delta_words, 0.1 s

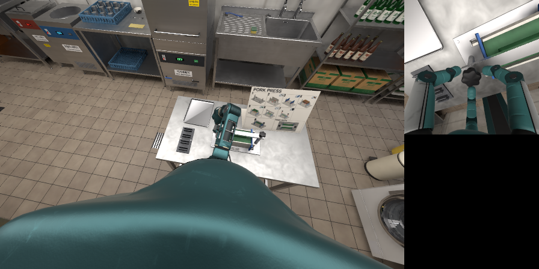R 106 724 451, 0 100 -1, 45 -1 -89, 48, tips 0 -32 152, 28 16 153, -28 16 152. Base. Camera 865, 0 88 48, 100 0 0

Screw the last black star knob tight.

R up 1 away 1 ccw 18 close 1t500500500i500500500m500500500 B500500500
